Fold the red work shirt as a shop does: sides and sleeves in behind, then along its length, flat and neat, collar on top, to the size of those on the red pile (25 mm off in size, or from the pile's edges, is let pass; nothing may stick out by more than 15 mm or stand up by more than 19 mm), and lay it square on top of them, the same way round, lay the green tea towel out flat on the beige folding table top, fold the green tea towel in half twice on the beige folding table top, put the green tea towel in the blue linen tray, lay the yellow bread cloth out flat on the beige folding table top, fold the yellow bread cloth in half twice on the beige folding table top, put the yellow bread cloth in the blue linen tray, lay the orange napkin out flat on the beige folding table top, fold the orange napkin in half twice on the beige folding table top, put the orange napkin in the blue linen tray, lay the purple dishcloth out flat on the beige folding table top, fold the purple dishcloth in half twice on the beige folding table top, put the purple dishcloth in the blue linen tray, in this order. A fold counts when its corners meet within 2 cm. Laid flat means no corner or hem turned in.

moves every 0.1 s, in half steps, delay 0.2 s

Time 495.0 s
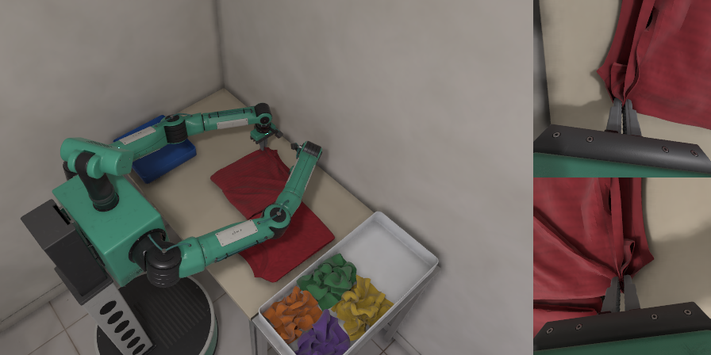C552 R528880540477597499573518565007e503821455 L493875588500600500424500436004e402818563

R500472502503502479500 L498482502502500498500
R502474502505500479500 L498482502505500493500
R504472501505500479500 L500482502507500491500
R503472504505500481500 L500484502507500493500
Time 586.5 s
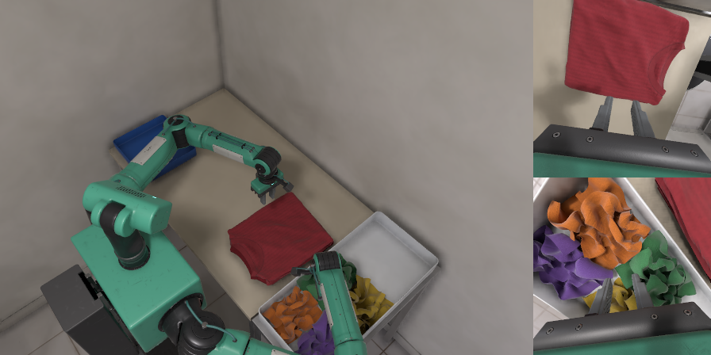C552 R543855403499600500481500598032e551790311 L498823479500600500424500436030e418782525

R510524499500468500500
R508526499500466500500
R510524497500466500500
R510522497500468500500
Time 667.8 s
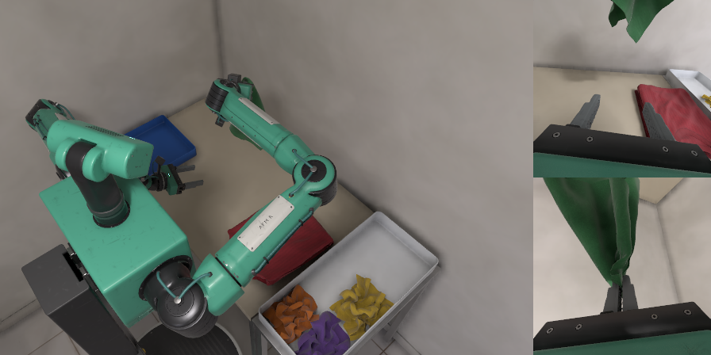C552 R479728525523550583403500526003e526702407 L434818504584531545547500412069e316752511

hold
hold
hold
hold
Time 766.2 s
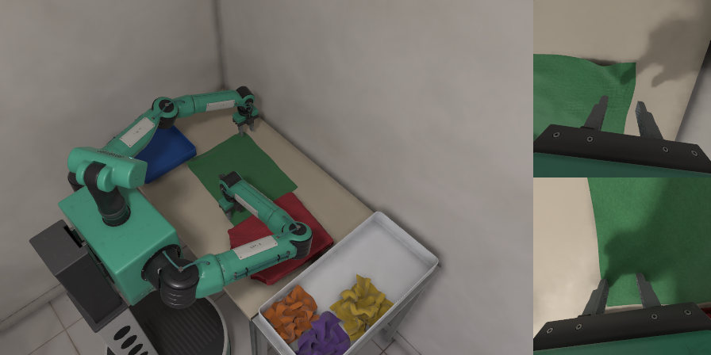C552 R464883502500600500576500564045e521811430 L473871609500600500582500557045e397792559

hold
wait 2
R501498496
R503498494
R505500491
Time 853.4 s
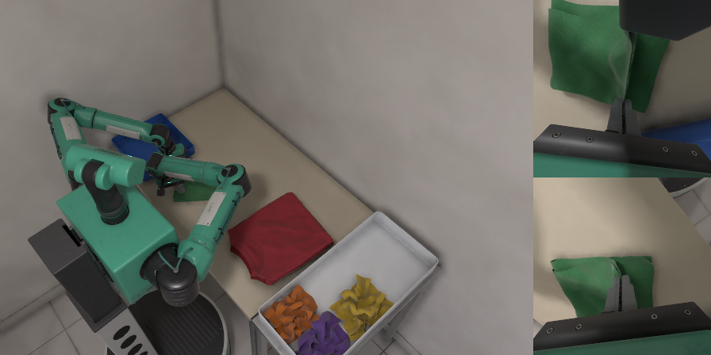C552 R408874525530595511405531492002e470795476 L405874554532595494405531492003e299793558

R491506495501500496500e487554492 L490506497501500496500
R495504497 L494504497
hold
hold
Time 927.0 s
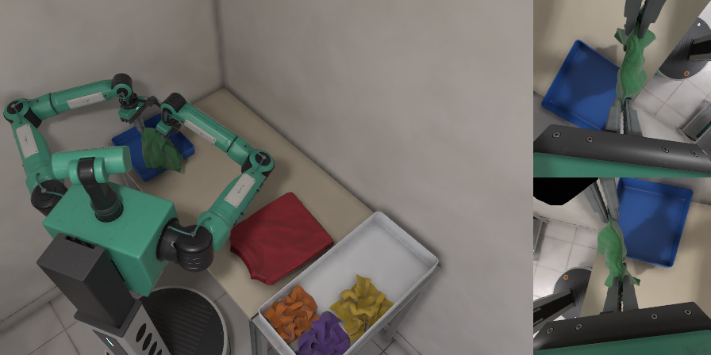C552 R395818550466593515543501590004e489799497 L371817561511599495457500409006e277776538

R454498488502518502500 L466496503502518502500
R450498489503520504500 L462496503503520504500
R448498487503520504500 L458496504503520504500
R448498487503522504500 L460496503501522504500
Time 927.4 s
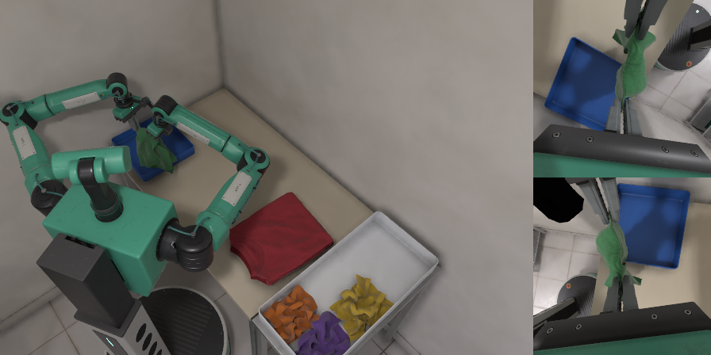C552 R386817549467592521554500584004e483798500 L364817563509600496446501416006e272777535

R446498487503522504500 L460496503501522504500
R446498487503522504500 L460498503503522504500
R446496487504522501500 L458498504503522504500
R446496487504520501500 L456498504503520504500
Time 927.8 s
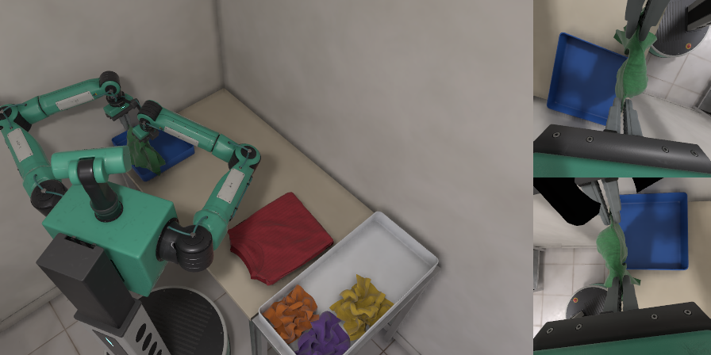C552 R376817547468591527565500576004e477797502 L356817564506600495435500424006e269777532

R446500491502518502500 L456500504502518502500
R449504493500514502500 L454504504502514502500
R449508497502508502500 L452508505500508502500
R447512499 L450512503
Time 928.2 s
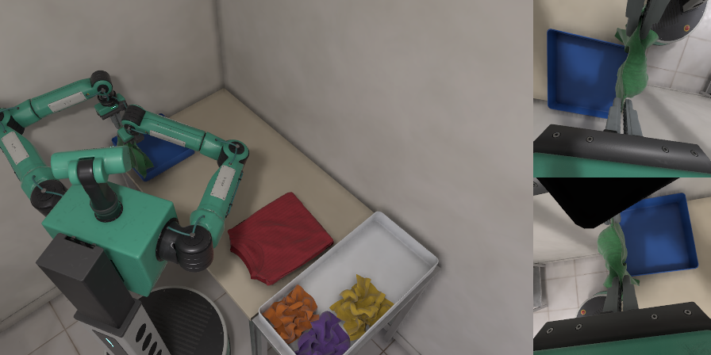C552 R363818545472590533575500566004e465795506 L345818565504600496424500435006e261779527

R450514501 L450514503
R450516501 L448516503
R456518500 L454518502
R462522501 L462520501
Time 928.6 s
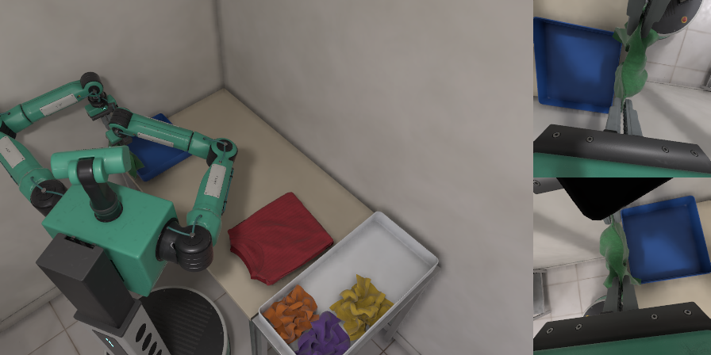C552 R352821546472590534576500565004e455795508 L335821567503600496423500436006e255781521

R476526501 L474526502
R486532500 L486532502e490504489
R496538501 L496538503
R502542502 L502540502
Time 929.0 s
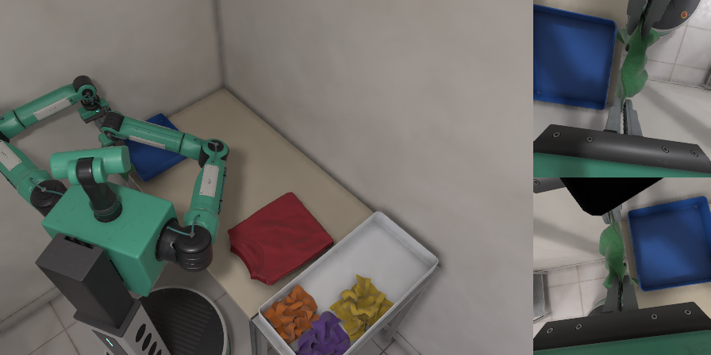C552 R345827547472590534576500565004e450798508 L328827567503600496423500436006e251783517

R506542501 L506542501
R506544501 L506542501
R510540503 L508540503
R515536506 L513536506
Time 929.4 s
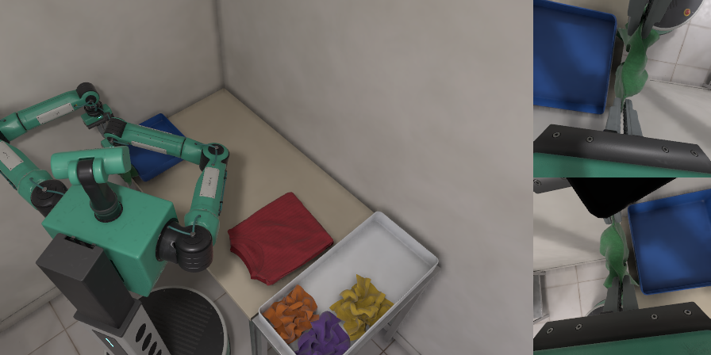C552 R345835548472590534576500565004e450801507 L329835568503600496423500436006e251784517

R520528511 L520528511
R522524515 L524522517
R527518521 L527516521
R529514520 L527512521
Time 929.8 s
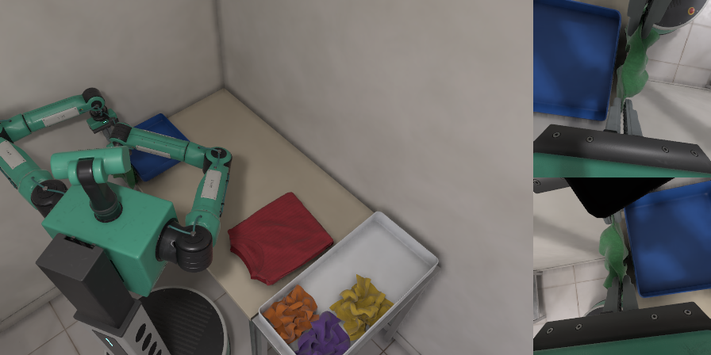C552 R348843550472590534576500565004e453806506 L332842570503600496423500436006e253786519

R522506513 L518506514502500500500
R508500501500502500500
hold
hold
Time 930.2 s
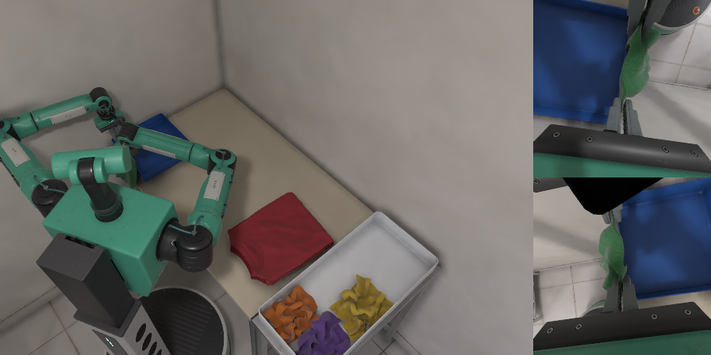C552 R353846554471590534576500565004e456807506 L336845574503600496423500436006e257787524

L502498498
hold
hold
L502498498
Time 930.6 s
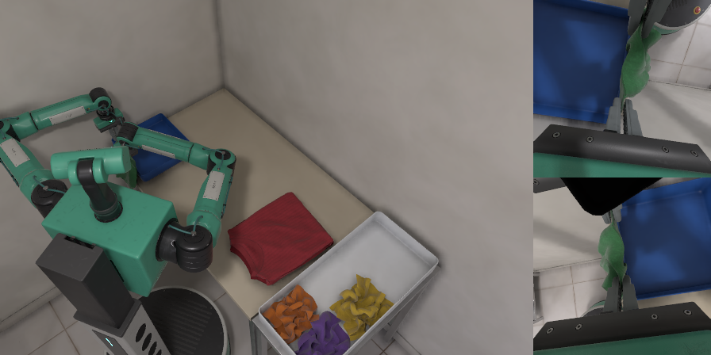C552 R353846554472590534577500564004e456807506 L336845574503600496423500436006e257787524

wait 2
R513502508 L513504508
R527508519 L525510519
R534512524 L534512524e532498530
R533512522e515516494 L534512524
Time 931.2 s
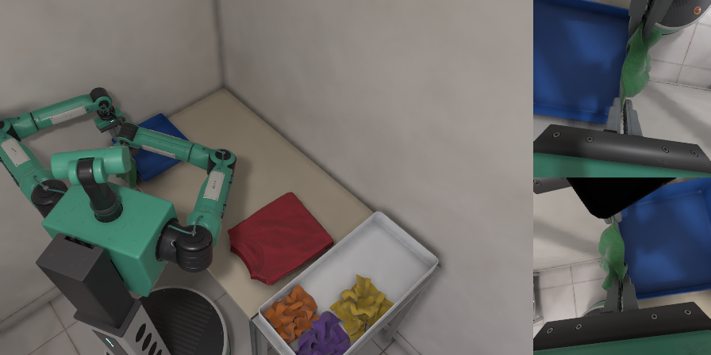C552 R354846555472590534577500564004e458808505 L338846576503600496423500436006e260788526

R531512522500500500500 L530512524
R531512522 L527514523
R529512522 L529514522
R529516520 L531514520
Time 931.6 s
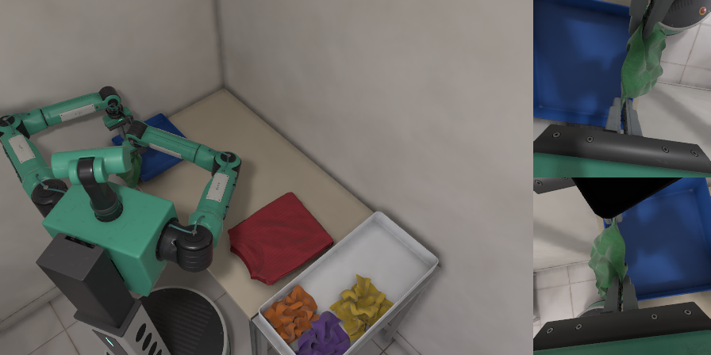C552 R360849560472590533576500564004e461810504 L343849580503600496423500436006e265788530

R531518522 L529516522
R531518520 L529518522
R529518520 L529518520
R529520520 L527518521
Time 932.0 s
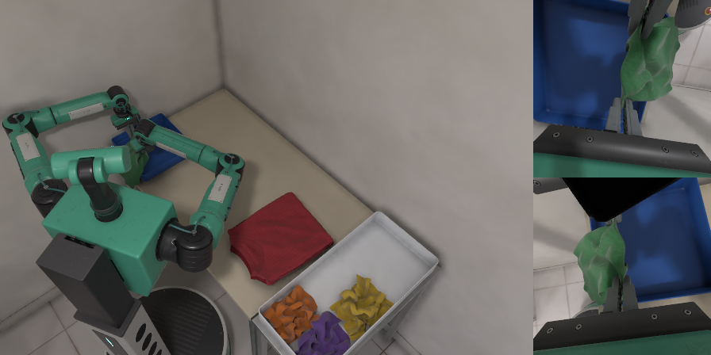C552 R367853565472590533576500565004e465812503 L350853586503600496423500436006e273790536

R529520518 L527520521
R527520519 L529520518
R527520521 L529520520
R529520520 L527518521
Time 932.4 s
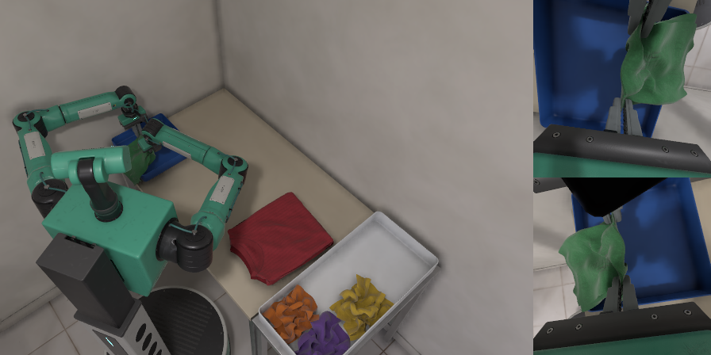C552 R372857570472590533576500565004e467813502 L355857590503600496423500436006e278791539

R529520520 L527520521
R529518520 L527520521
R529518520 L527520521
R527518519 L527518519
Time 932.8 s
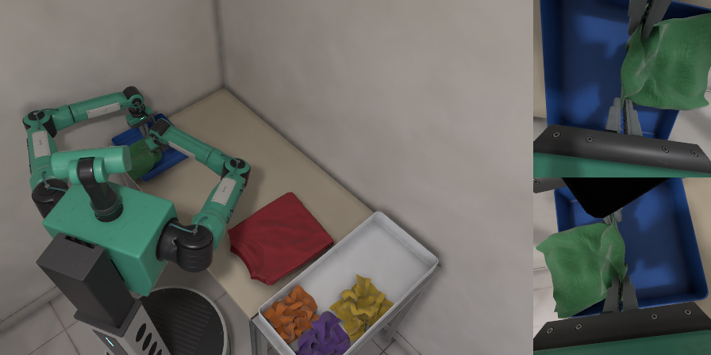C552 R378863575472590533576500565004e469816501 L362862596503600496423500436006e287794543

R524516517 L524516517
R524516515 L524516517
R522516515 L523516517
R522516515 L522516515
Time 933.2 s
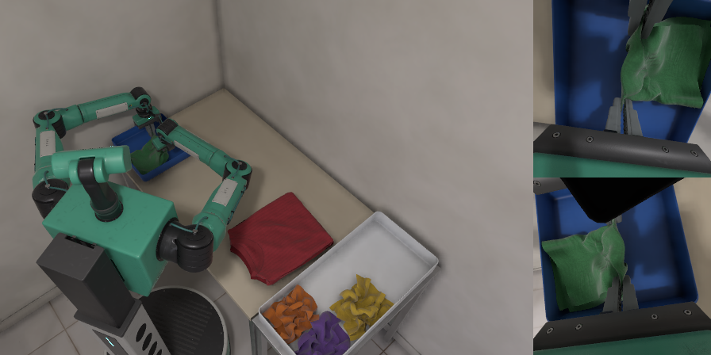C552 R383866579472590533576500565004e470817500 L366866600503600496423500436006e292796545

R522514515 L522516515
R524514515 L520514515
R524514515 L520514515
R522514515 L520514513
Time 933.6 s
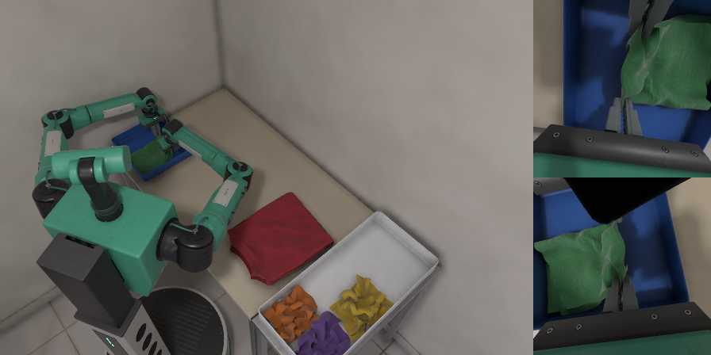C552 R387870583472590533576500565004e471818500 L371870604503600496423500436006e298798547

R522514513 L522516513
R522516513 L520516515
R520514511 L520514513
R517512510 L515510510
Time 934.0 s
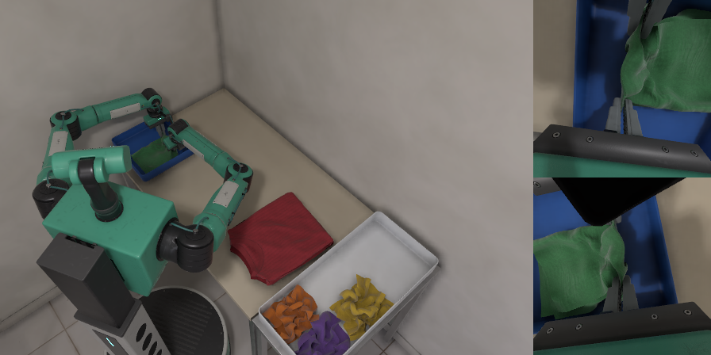C552 R392874587472590533576500565004e471819499 L375874607503600496423500436006e305800548

R513506506 L511506507
R508502503 L506502503
R504500499 L504500501
hold
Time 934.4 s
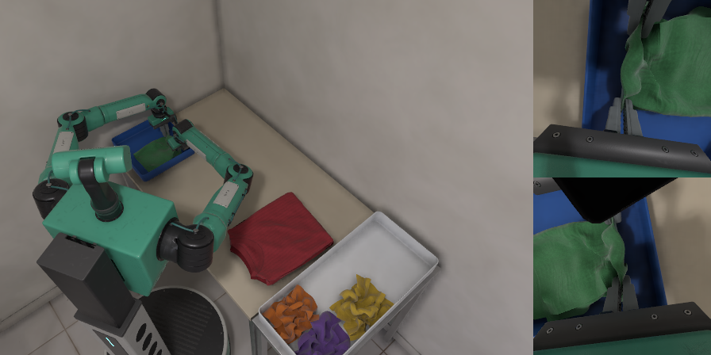C552 R395877589471590533576500565004e471820499 L379877610503600496423500436006e310802549

hold
hold
R502504502 L502502500
R505508505 L503506504
R505510505 L505508507
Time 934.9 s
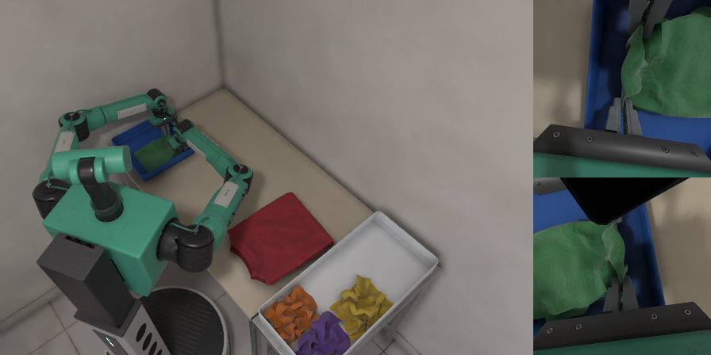C552 R396877590472590533576500565004e470820499 L379877610503600496423500436006e311802549

R505508505 L505508507
hold
R502502500 L500502500
hold
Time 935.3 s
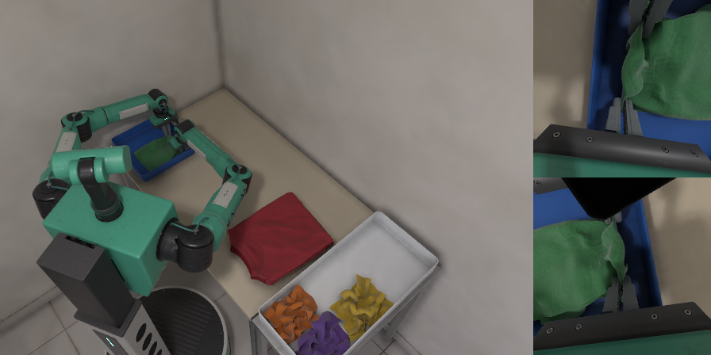C552 R397879591472590533576500564004e469821499 L380879612503600496423500436006e313803549

hold
hold
L502498498
hold
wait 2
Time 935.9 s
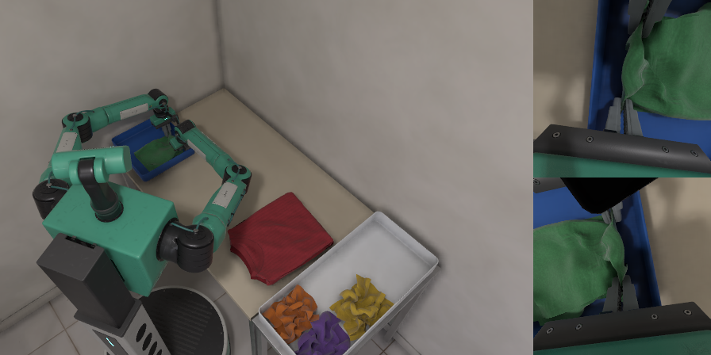C552 R397879591472590533576500564004e469821499 L380879612503600496423500436006e313803549

R502498498500500500514 L500500498500500500510
R502498498500500500512
R500498498
hold
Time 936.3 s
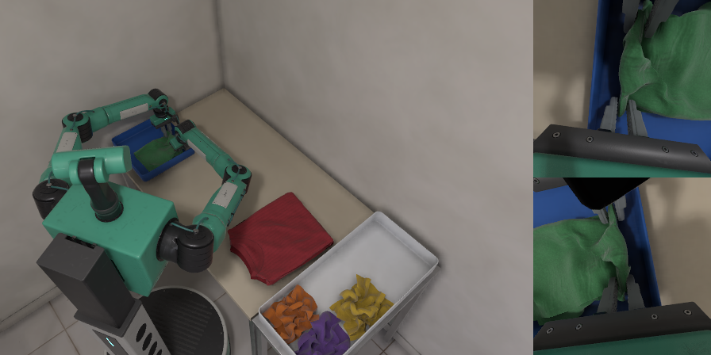C552 R397879591472590533576500564017e469821499 L380879612503600496423500436016e313804549

hold
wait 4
L501496496
hold
hold
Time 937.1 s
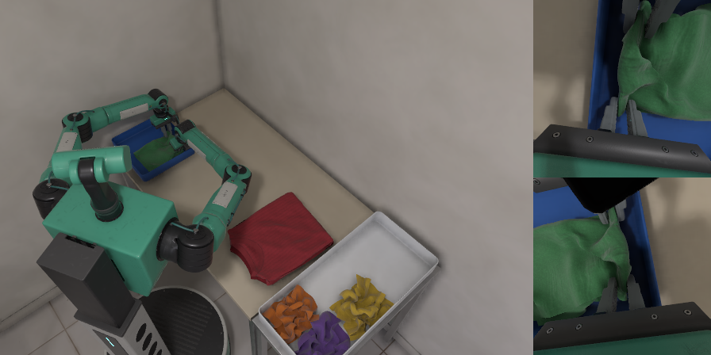C552 R396879591472590533576500564016e469821499 L380879612503600496423500436016e313804549

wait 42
L499496496
hold
hold
hold
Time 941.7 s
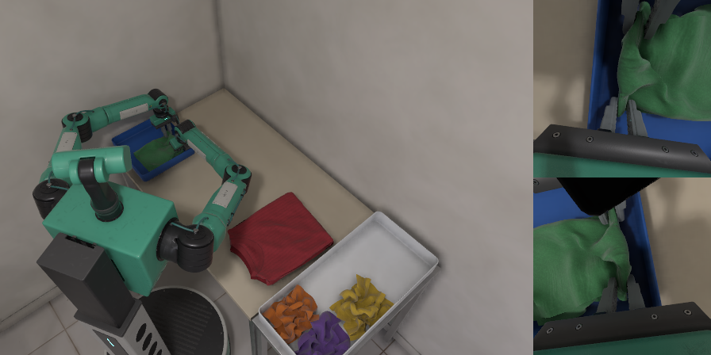C552 R396879591472590533576500564016e469821499 L380879612503600496423500436016e313803549

R502498498 L502498500
R504496499 L504498499
R506494501 L506496501
R510490503 L508492501
R510486501 L508484501
R510480497 L506480501
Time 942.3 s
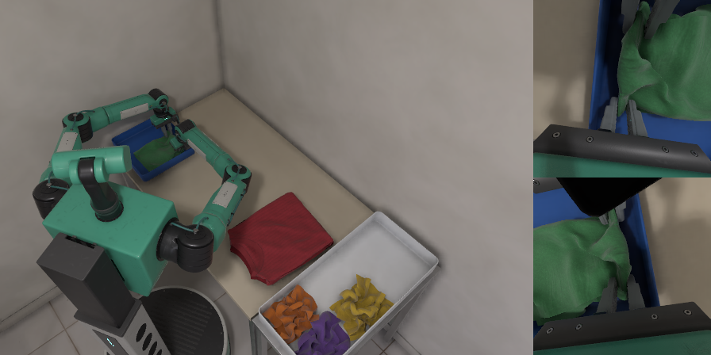C552 R397879592472590533576500564016e469821499 L380879613503600496423500436016e314803549

R509478493 L504478499
R509476493 L501476496
R509476491 L501474496
R505474491 L501474496
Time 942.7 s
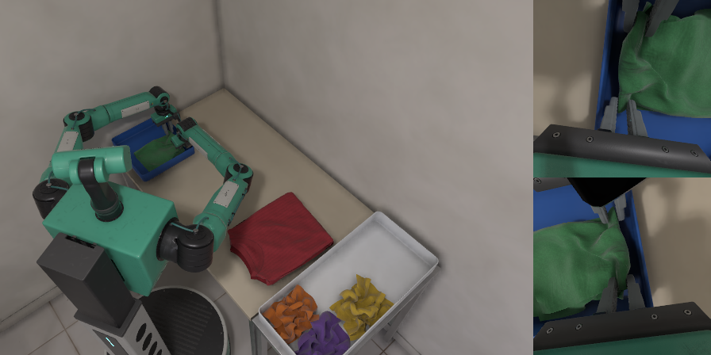C552 R399875592472590533576500564016e472819499 L381875613503600496423500436016e315802550

R505476491 L503478495
R505480491 L504482497
R505486493 L502486498
R505492495 L502490498
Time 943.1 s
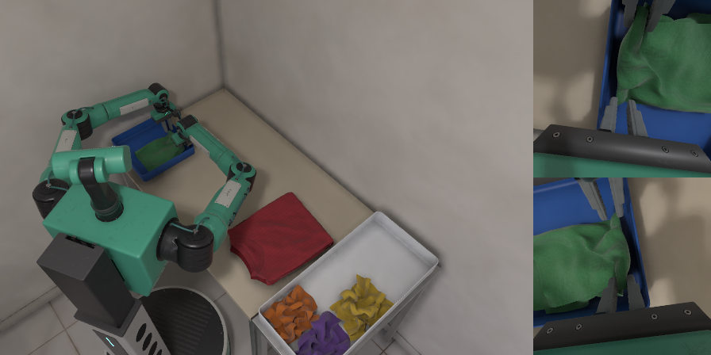C552 R400871590472590533576500564016e474817499 L382871613504600496423500436016e314800550

L499494496
hold
R500496498
L502496498
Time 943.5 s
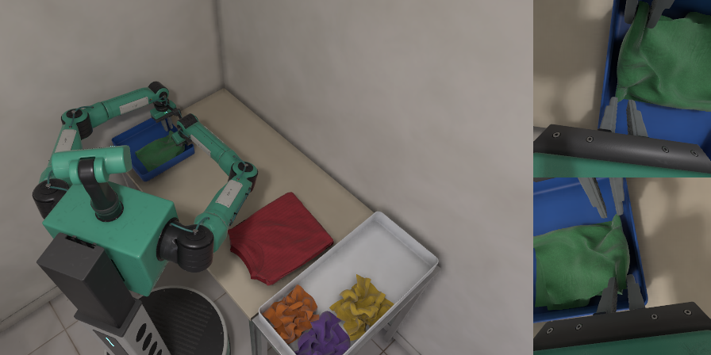C552 R401870590472590533577500564016e475817499 L382869613503600496423500436016e314799550

hold
hold
hold
hold
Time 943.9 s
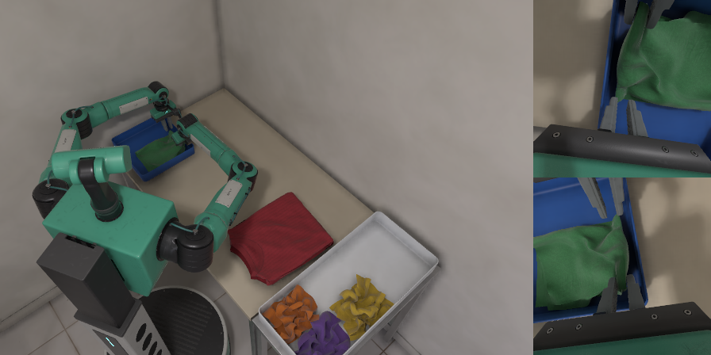C552 R401869590472590533576500564016e475817499 L382869613503600496423500436016e314799550

R505492491 L499492494500500500505
R512482484500500500505 L496484488500500500506
R523466473 L495470480
R531452461 L494460473500500500506
R546446451498502498500 L491460465
R555446444494504497500 L490466459502500502505
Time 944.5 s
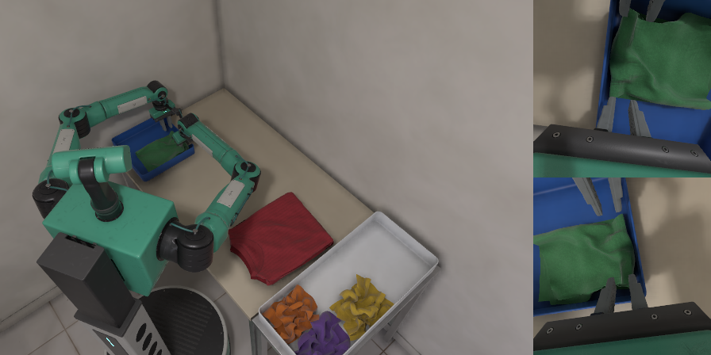C552 R403866588472590533577500564021e479816498 L381866611504600496423500436022e312798550

R560452437489506493500 L488472455
R564454435487510492504 L490480453502500502506
R566458435486510490500 L491488451
R568462434485510490500 L493492450500500502505
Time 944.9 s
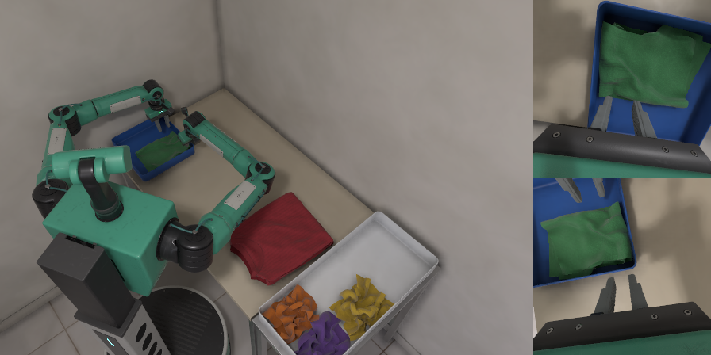C552 R413856577475592531578500562021e492810493 L379859604503600497423500436033e303794549

R569462432485510490500 L493492450503500504500
R569464432485510490504 L495492452503500504506
R572462434485510490500 L495494452
R570462434487512492503 L495498450500500502500
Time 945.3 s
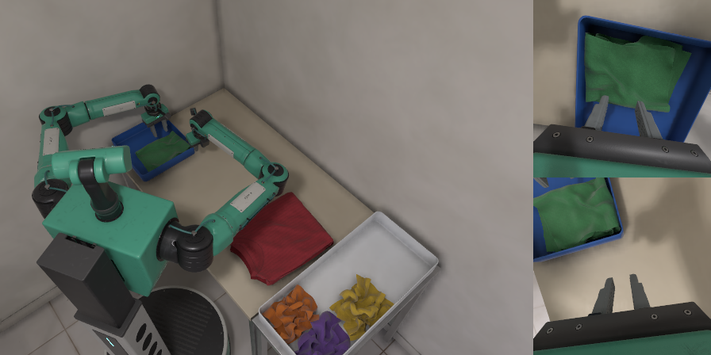C552 R427848563483596523583501556025e504805487 L377858594501600499424500436044e296793547

R570460434493516495500 L493502450
R569462432502520500503 L492506453500500500505
R571462432508524503500 L492508455
R572460434511526505500 L492510455500500500503e485500494
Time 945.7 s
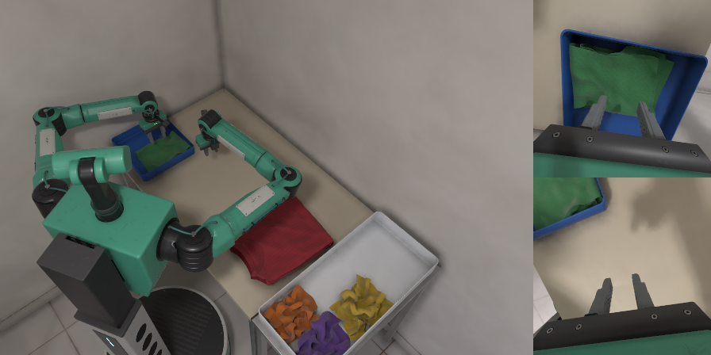C552 R441840550491598517587500548032e515799478 L376858584500600500424500435050e292793545

R570460436511524505500 L494512454
R568462438511524505504 L492514457
R561466443509522505500 L493512461
R550472453506518503500 L493510467
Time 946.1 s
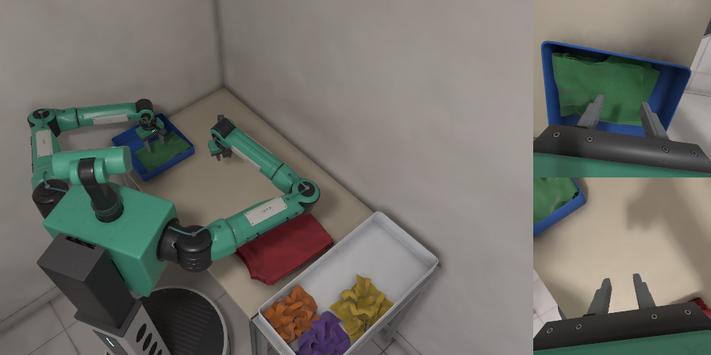C552 R456832536492596526595499532035e529797461 L374860575500600500424500435058e287793543

R536482467504512501500 L495506476
R521488479502508502500 L496504484500500500505
R509494489502504500500
hold
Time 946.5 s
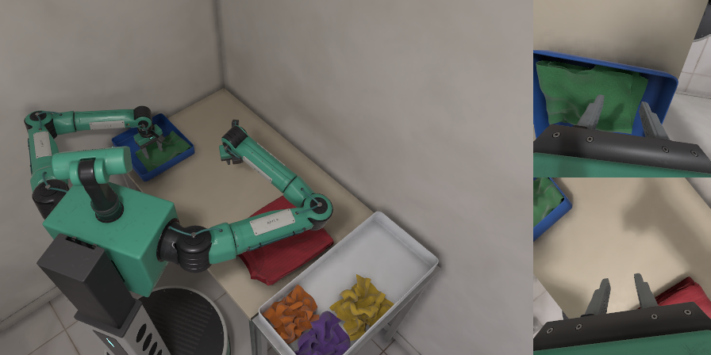C552 R468826526493594533598500519039e537795445 L373863568500600500424500435058e284794542

L500498498500500500497
R500498498
hold
hold
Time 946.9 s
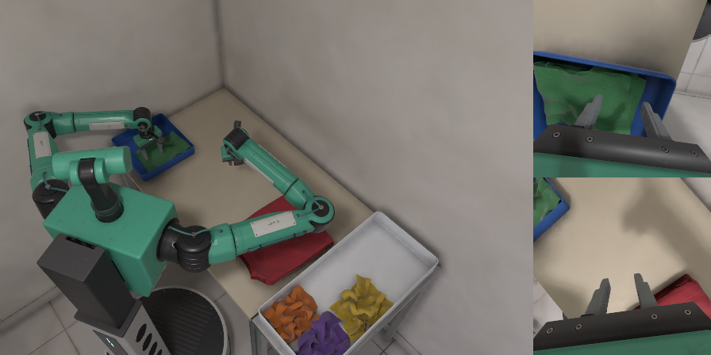C552 R468826525494594534598500518039e537795445 L373863567500600500424500435061e284794542

hold
hold
hold
R498500500 L498498500
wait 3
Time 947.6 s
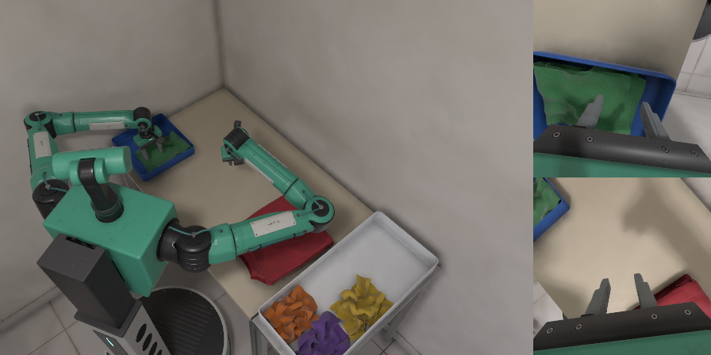C552 R468826526494594534598500518039e537795445 L373863568500600500424500435060e284794542

L499502496
L499506496500500500503
L497512492502500498500
L497516490502500498495
L496524488502500498500
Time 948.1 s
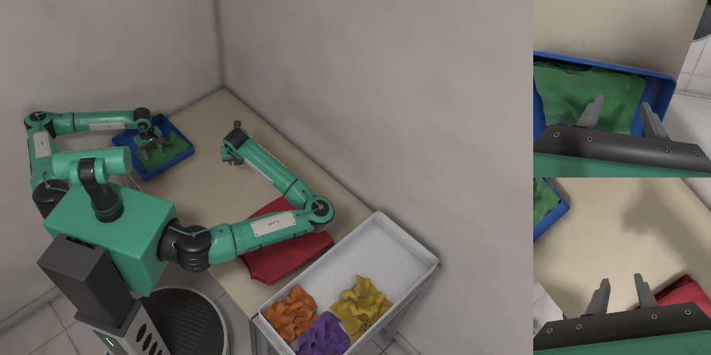C552 R468826526494594534598500518039e537795445 L373864567500600500424500435063e284795541

L496528486504500497490
R500498498 L494530487504500497500
L494528487503500495497
L496530488
